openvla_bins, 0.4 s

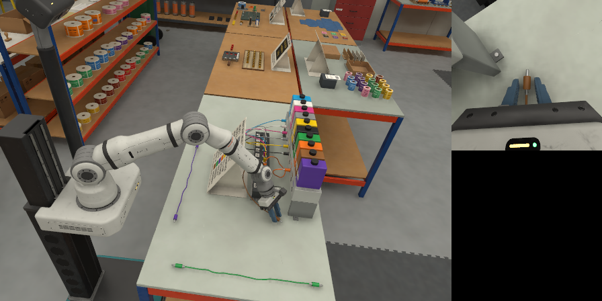R 226 295 1346, 34 88 32, -60 47 -65, 30. Base. Camera 1066, 7 -78 -62

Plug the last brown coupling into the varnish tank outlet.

128 128 128 128 128 128 0 128 128 128
